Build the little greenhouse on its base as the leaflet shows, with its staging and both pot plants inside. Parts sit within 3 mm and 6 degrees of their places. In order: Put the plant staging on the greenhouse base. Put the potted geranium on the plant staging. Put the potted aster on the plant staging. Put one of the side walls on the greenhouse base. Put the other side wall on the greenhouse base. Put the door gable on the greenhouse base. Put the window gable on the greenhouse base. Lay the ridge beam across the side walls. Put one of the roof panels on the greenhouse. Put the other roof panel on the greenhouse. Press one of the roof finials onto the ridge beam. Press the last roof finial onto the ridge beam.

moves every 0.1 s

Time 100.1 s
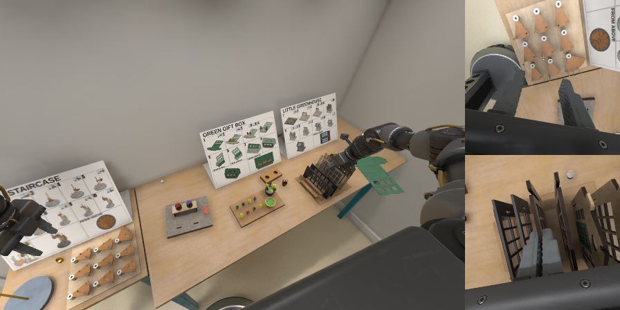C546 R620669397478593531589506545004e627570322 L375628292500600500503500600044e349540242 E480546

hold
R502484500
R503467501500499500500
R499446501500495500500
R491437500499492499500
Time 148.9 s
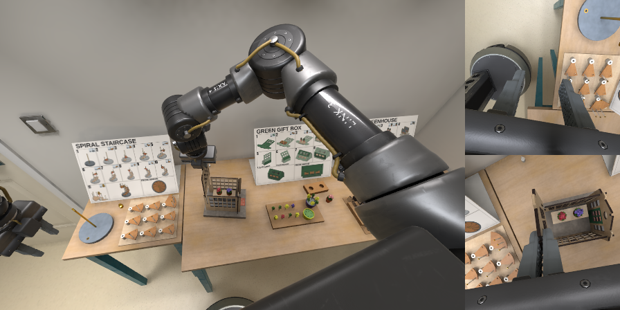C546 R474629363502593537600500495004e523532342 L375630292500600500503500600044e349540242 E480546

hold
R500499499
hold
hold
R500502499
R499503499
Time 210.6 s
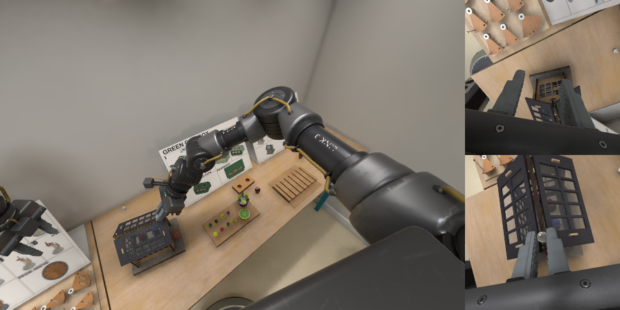C546 R436649321445579474457500590013e528562347 L375629292500600500503500600044e349540242 E480546

R501501501
hold
R500500500
hold
hold
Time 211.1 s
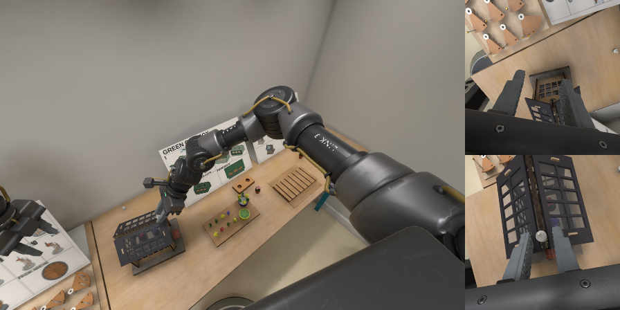C546 R436649321445580474457500590027e528562346 L375629292500600500503500600044e349540242 E480546

hold
hold
R499482500 L500511512500500500506e504501512
R499463500 L500522525500501500500
R499443501 L499534538503507503500
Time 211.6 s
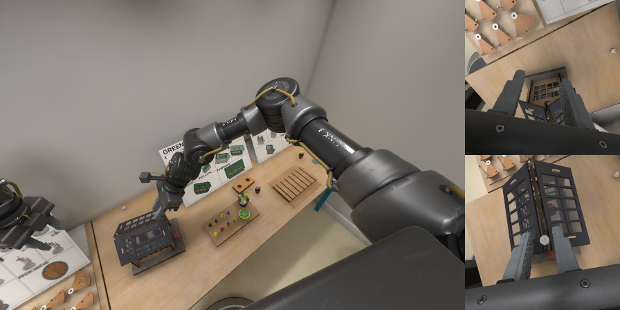C546 R436640321445580474457500590027e529557347 L375634298500600500504500600044e351541246 E480546

R501436501 L498540546505514505500
R501436501e509452500 L496545550508520508500
R502446500 L496546552509524510500
R501467499 L498546552510526512500e522525537
L501546553509528513500
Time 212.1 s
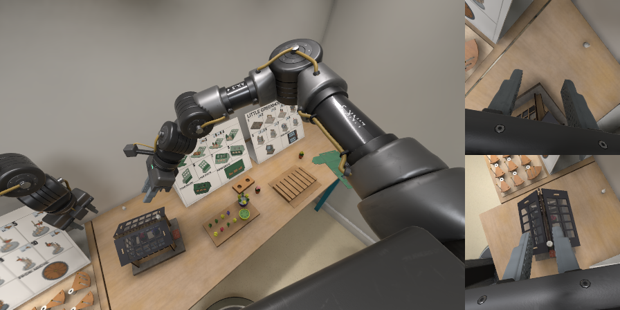C546 R436616321445580474457500590027e533538347 L374656323488598514540492591050e359552265 E480546

L501545553509528514500
L500543553508527515500
R500500501 L498542551507525515500e529541526
L498540548506522514500
L498535538504516511500
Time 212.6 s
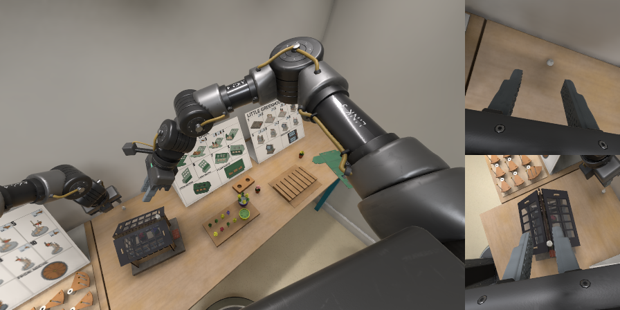C546 R436615321445580474457500590027e533537347 L373676347476592531575497566050e374569280 E480546

L498529528503511508500
L499524516502506505500
L500521507
L501512502
R500500499 L500505500
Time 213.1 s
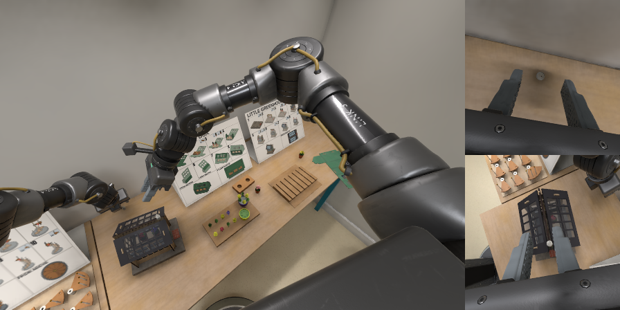C546 R436615321445580474457500590027e533537347 L373685353473590535579500561050e383580284 E480546

hold
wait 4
L501499500
hold
hold
hold
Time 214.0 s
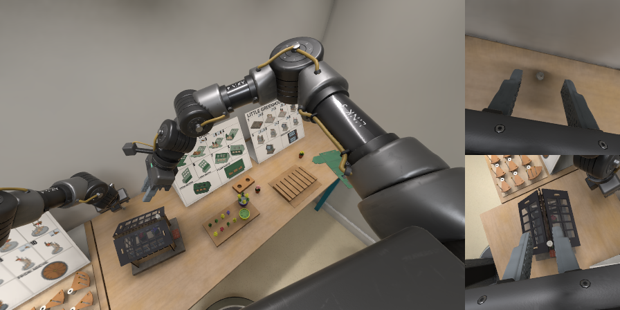C546 R436615321445580474457500590027e533538347 L373685353473590535579500561050e383580284 E480546

L498501502500500500480e501505498
L496503504
L496508504
L499511502e505514498
L500514500
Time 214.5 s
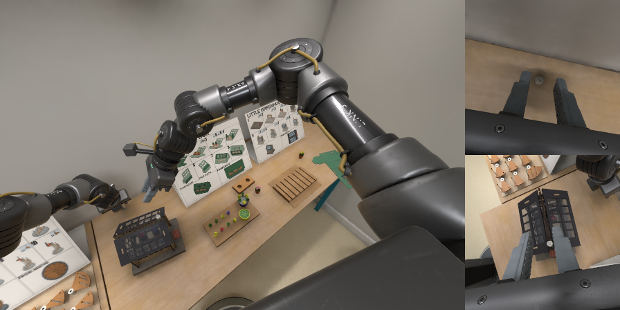C546 R436616321445580474457500590027e533538347 L372689354473590535580500561030e385584284 E480546

L499515500
L500516500
L500515500
L501513499
L500509500
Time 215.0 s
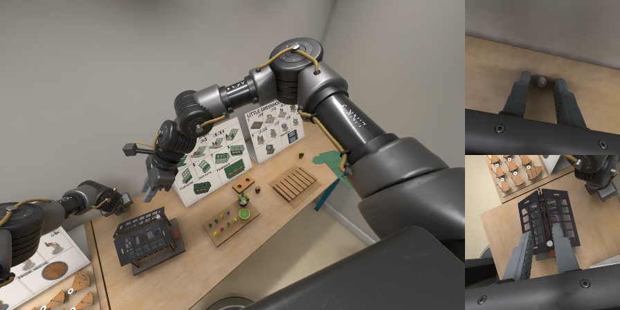C546 R436616321445580474457500590027e533538347 L372696354473590535579500561030e389591284 E480546

hold
hold
L500500500
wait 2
L499500501500501499476
hold
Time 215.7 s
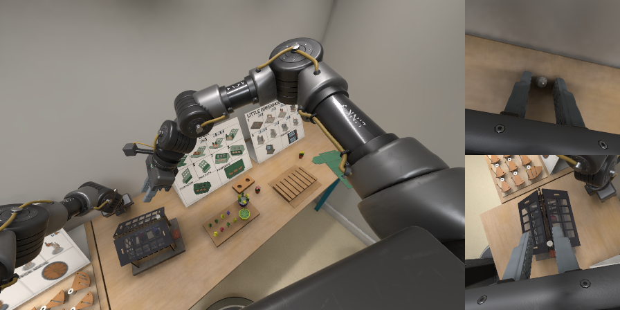C546 R436616321445580474457500590027e533538347 L372697354474590535580500560021e390592284 E480546

hold
L499500500
hold
L500500500
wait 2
L502486498
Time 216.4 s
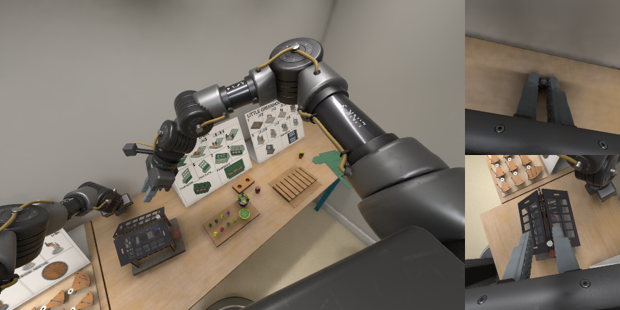C546 R436616321445580474457500590027e533538347 L372697354474590535580500560012e390593284 E480546

L505471494499502500500
L512456482496514500500e456458485
L521451468492527499500
L526450461491536498500
L529452460491540497500
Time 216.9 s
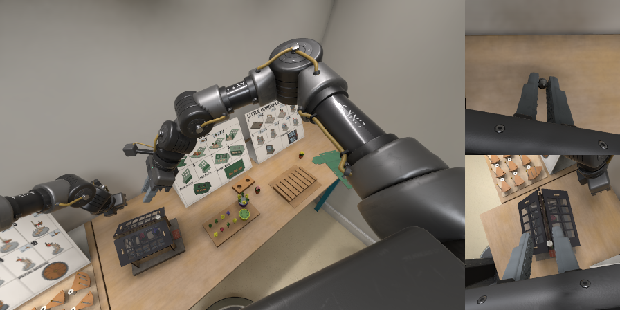C546 R436616321445580474457500590027e533538347 L379679345484593535594503534012e372574276 E480546

L528457462492541497500
L526458466494542497500e473466473
L525459468496543497500
L524457469499543496500
L523457467501543495500
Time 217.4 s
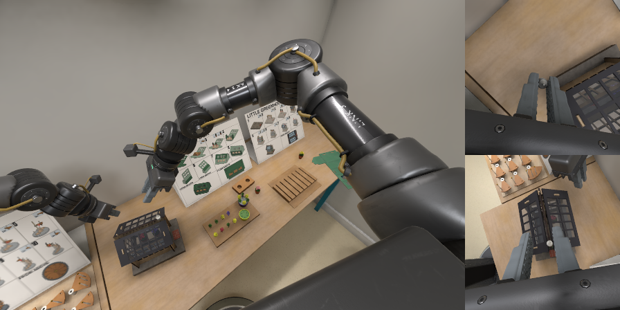C546 R436617321445580474457500590027e533538347 L391658328511595529594500466012e359556264 E480546

L524458465502542495500
L528457461504541495500
L531459459506540494500
L528475463506533494500
L522495471505524495500
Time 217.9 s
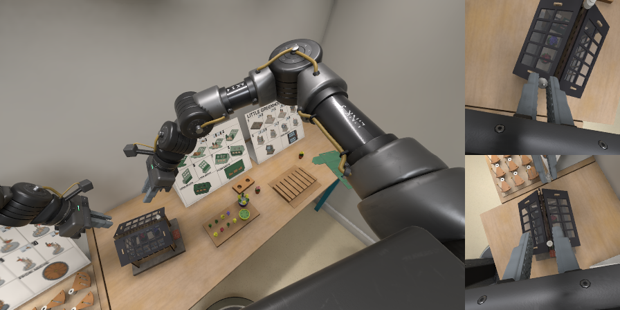C546 R436616321445580474457500590027e533538347 L404640310535591521554499416012e351546249 E480546

L513512483503514497500
L505519494
L500515500
hold
L500500500
